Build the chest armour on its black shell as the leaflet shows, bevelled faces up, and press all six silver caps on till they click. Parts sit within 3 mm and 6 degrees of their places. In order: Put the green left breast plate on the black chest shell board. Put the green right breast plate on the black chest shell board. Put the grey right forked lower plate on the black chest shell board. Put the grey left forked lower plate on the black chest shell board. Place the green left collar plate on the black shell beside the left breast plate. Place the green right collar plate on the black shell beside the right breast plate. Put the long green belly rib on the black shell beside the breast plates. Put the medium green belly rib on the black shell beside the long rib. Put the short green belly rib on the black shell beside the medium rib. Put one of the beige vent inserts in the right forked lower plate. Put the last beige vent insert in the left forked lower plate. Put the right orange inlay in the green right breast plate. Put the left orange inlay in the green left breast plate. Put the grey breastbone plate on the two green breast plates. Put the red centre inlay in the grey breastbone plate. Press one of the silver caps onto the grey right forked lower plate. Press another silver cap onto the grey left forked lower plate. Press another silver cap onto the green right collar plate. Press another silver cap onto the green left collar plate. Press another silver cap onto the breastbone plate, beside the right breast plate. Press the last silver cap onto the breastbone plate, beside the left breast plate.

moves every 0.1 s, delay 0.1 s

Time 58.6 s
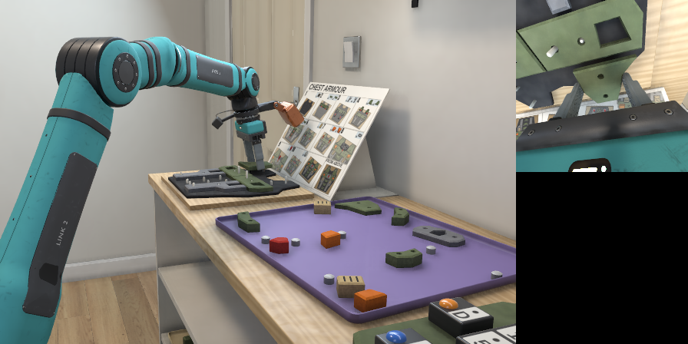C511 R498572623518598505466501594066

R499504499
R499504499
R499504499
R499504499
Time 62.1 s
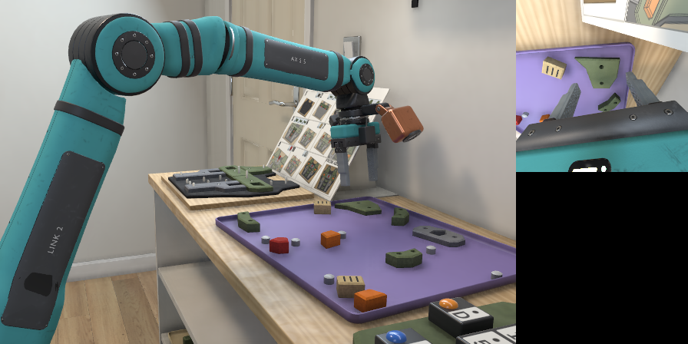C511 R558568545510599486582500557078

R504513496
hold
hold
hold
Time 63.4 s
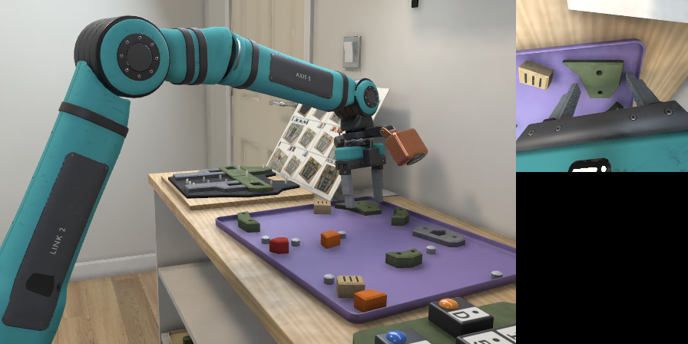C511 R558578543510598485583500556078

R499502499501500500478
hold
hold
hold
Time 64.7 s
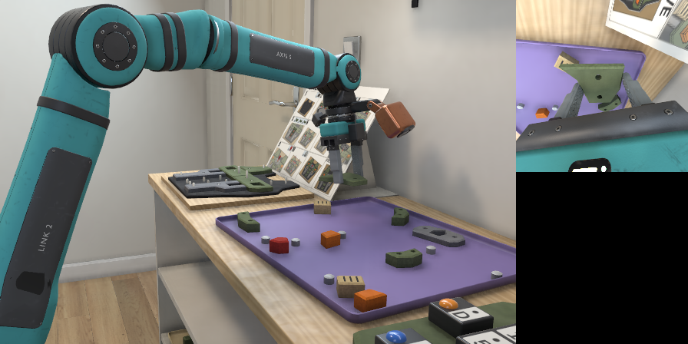C511 R544562547514598489560500580066

R437496529501446500500
R442498537501444501500
R450499548501444501500
R458499556501445501500
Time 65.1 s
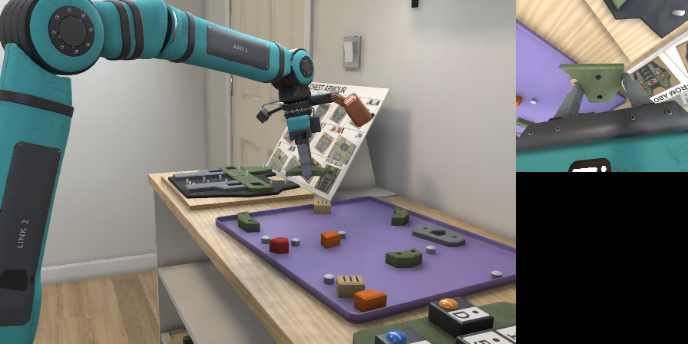C511 R523561559518598500496501600066

R467501562501451500500
R473503562501460501500
R480508554501473501500
R485513541501485501500
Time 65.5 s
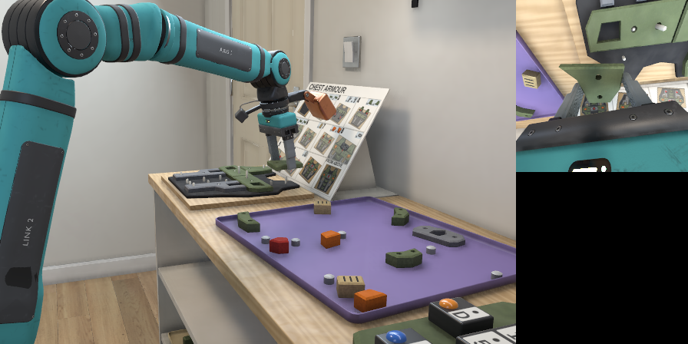C511 R513563581515599508447501585066

R491515524
R495514510501498500500
R498509502
R500504500501500500500
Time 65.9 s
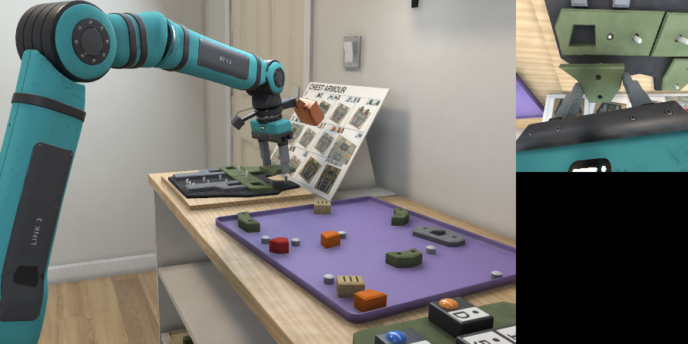C511 R511568587514598510442500581066

hold
hold
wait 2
R499499500
R499500501500501500500
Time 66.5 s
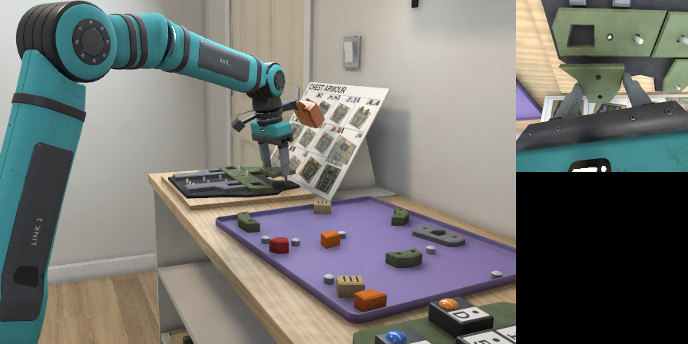C511 R511568587514598510442500582066

R500501502
R500501502500501500500
R500502501
R499503500
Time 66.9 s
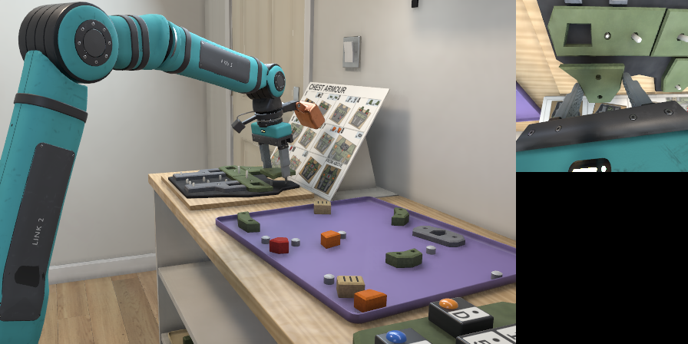C511 R511569588514598510443500582066

R499504499
R499504499
R499504499
R499504499
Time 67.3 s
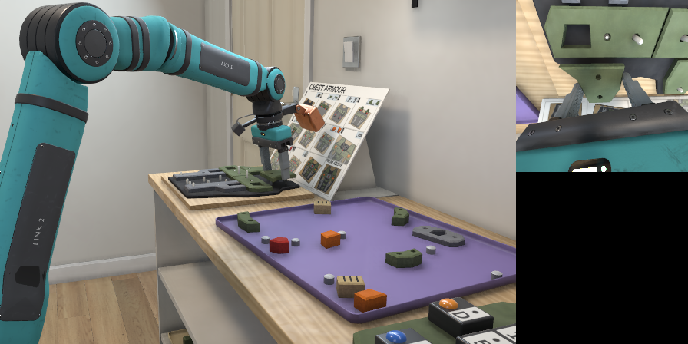C511 R511571588514598510443500582066

R499505499
R499505499
R499505499
R499504499
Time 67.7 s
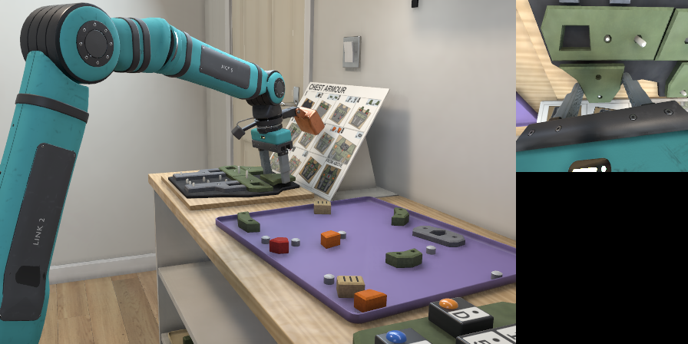C511 R511573588514598510443500582066

R499504499
R499504499
hold
hold
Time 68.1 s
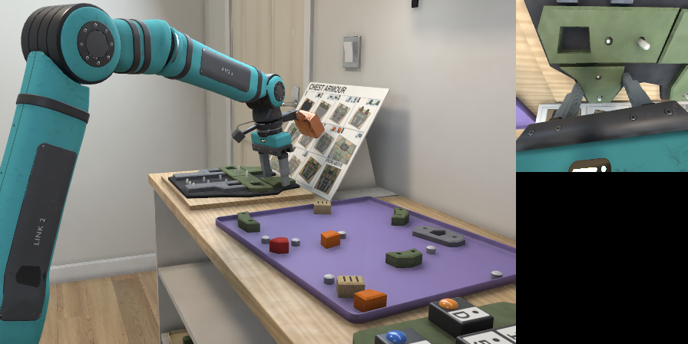C511 R511575588514598510443500582066

hold
R499498499
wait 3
R499498499500500500514
R499498499500500500511
hold
hold
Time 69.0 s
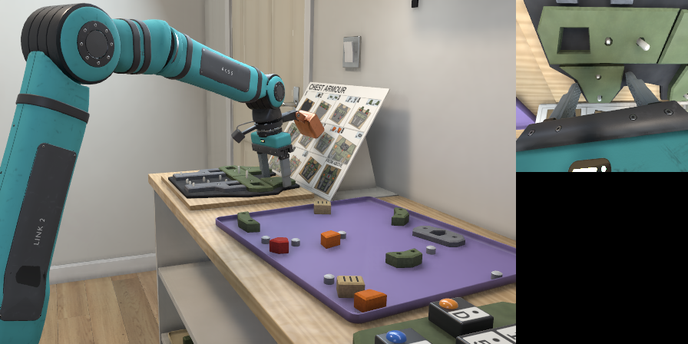C511 R511575588514599510443500582077

R500496499
R500489499
R499479496
R497467489
R493464475500495500500
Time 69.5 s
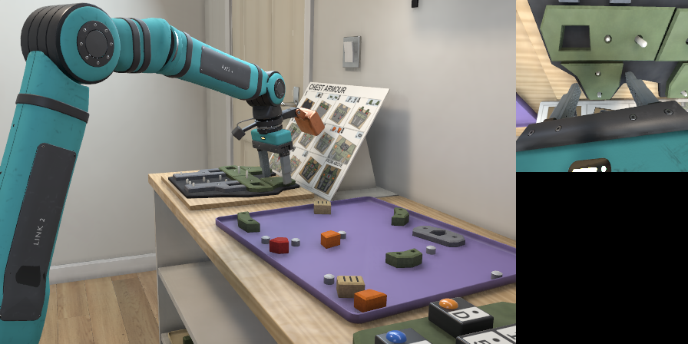C511 R511571588514599510443500582077

R488471455499487501500
R483482437498476503461
R481491426496465504500
R480496422495458504500
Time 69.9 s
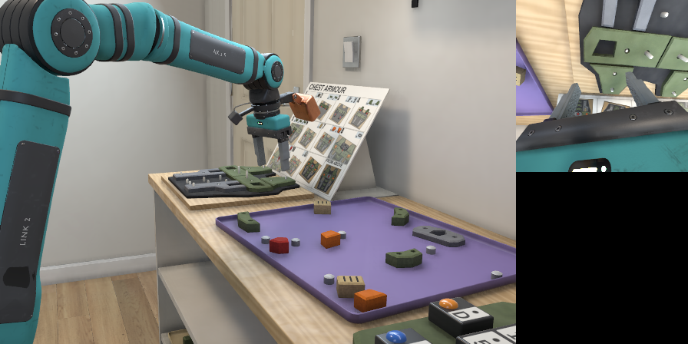C511 R507562571510599511429500570061

R479498420494454503500
R479499420494453502500
R480499419493452502500
R481501421493455501500
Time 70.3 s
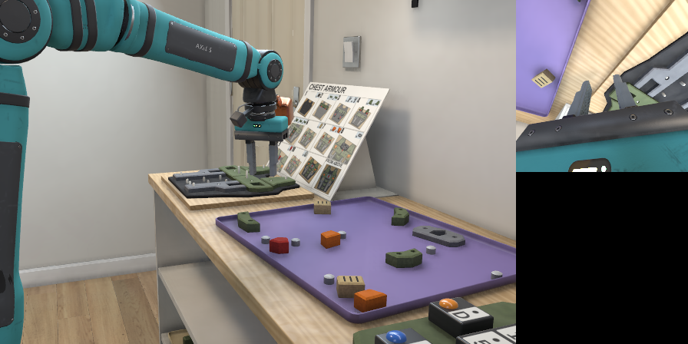C511 R500562544502600508402501522038

R482504426494462501500
R484510436495472500500
R488517451496482500500
R493522467
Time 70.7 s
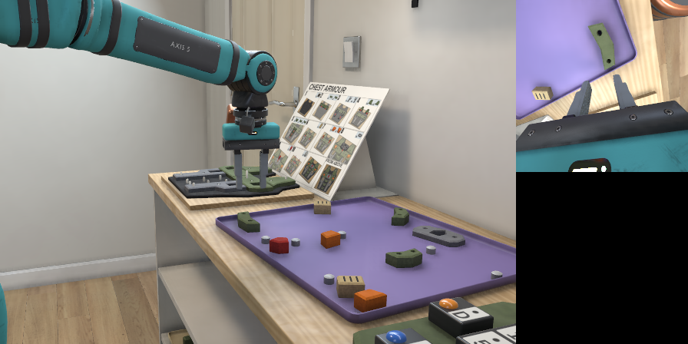C511 R494564519500600502403501478038

R496521482499497500500
R498516492
hold
hold
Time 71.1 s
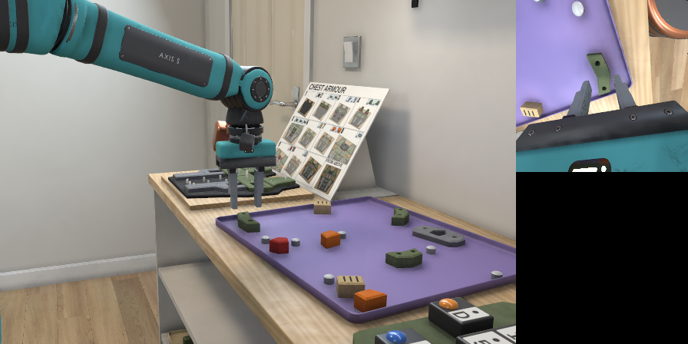C511 R493571513500600500404500473038

hold
R499503500500499500500
R499506501
R499510501
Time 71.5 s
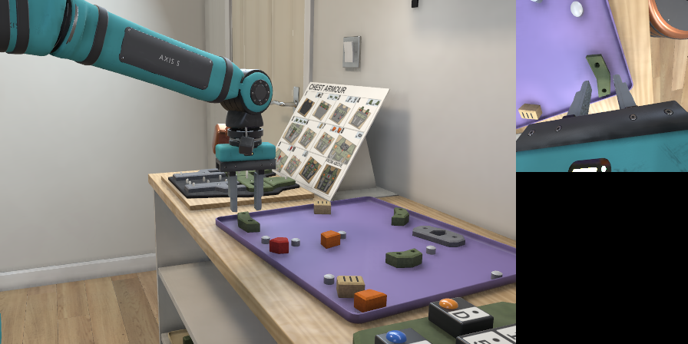C511 R493572513500600500404500472038

R499512500
R499511499
R499508499
R499504499
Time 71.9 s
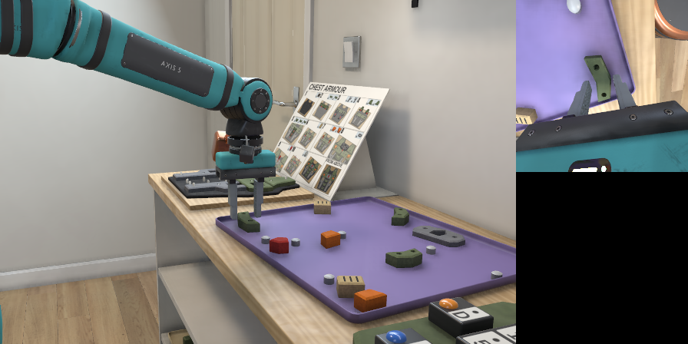C511 R493576513500600500404500472038

R499501499500500500478
hold
hold
hold
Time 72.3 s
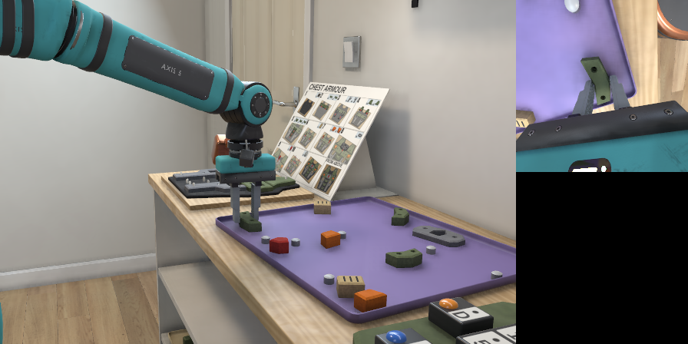C511 R492577513500600500404500472027

R499498499
R499491499
R499482500
R499469503
R498460509
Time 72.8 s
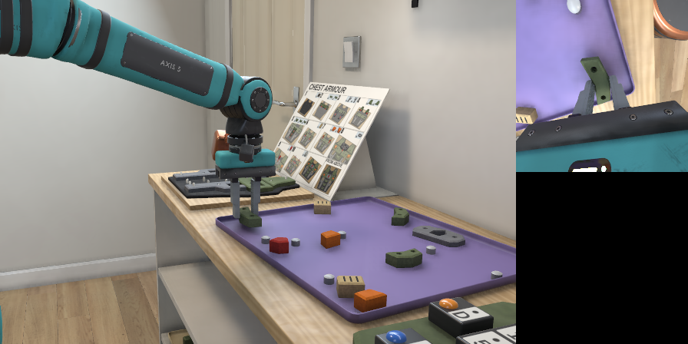C511 R492572514500600500404500472027

R494458526500499500500
R489463546
R486476563500498500500
R484488571500498500500
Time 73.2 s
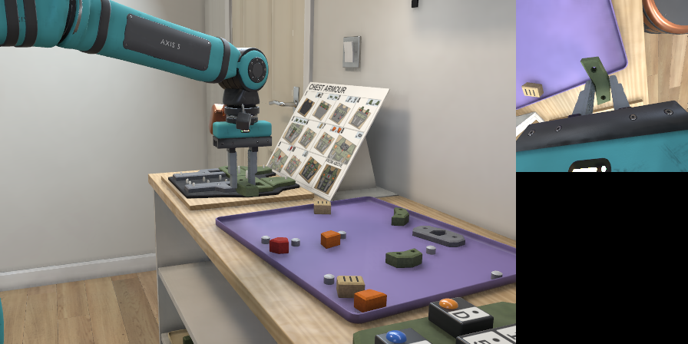C511 R490559527500600500404500471027

R484496574500498501500
R483499576501498501500
R483499576501497500500
R483499576501497500500
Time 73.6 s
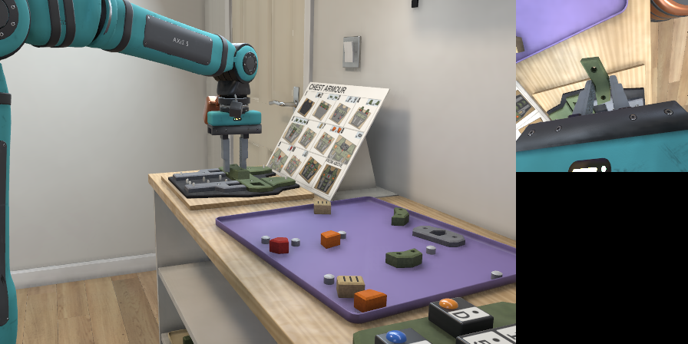C511 R484559554500600499405500468027

R483499575501497500500
R484500574
R484503570501498500500
R486507563
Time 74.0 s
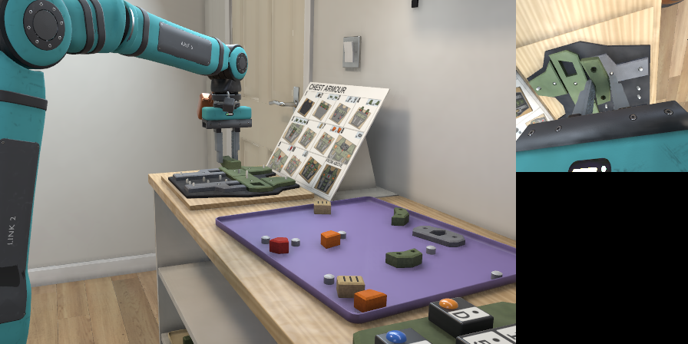C511 R479559580500600499406500466027

R489514549
R492520534
R495520518
R497516507
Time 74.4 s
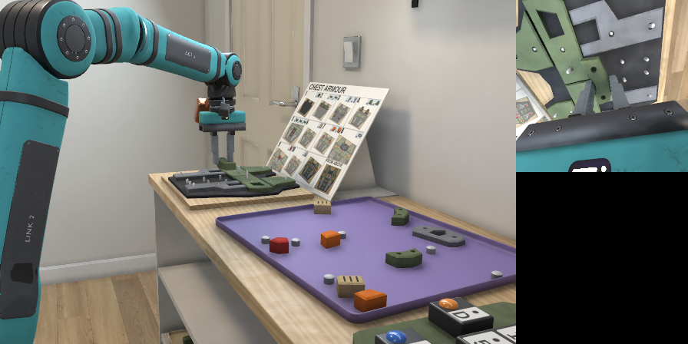C511 R476565594500600500406500465027

R499509501
hold
hold
hold
